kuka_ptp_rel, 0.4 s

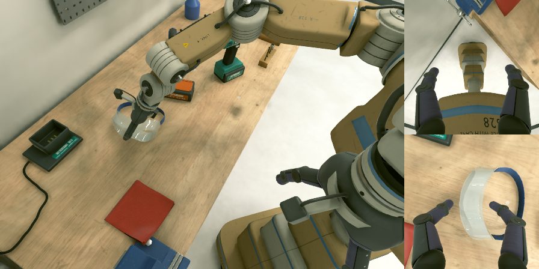R joints 90 34 -121 57 -49 -6 -122, 570 -455 62, 37 -21 -91, -50 -86 0, 71, tips 0 -44 146, 0 43 147. L joints 140 -15 -109 66 -83 56 -103, 347 4 377, 0 0 -100, 0 -100 0, 126, tips 0 75 146, 0 -74 147. Torso joints 606. Camera 536 38 709, -22 -52 -82, -96 27 9

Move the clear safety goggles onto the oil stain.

R: GRIP(56.0)
R: SET_thumb({thumb_x 0.0, thumb_y 5.9, thumb_z 0.0})
R: SET_index({index_x 0.0, index_y -4.9, index_z 0.0})
